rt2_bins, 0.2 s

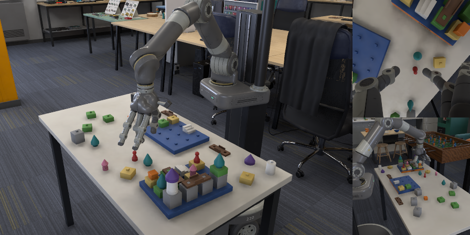R 580 361 127, 0 -1 -100, 76 65 -1, 58, tips 0 -41 176, 30 122 159, 0 40 178, -30 124 157. Base. Camera 854 1399 684, -32 -85 -42, -94 35 0

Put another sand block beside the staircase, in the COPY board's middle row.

0 155 147 129 129 129 141 158 128 128 128 128 128 128 128 128 128 128 128 128 128 128 128
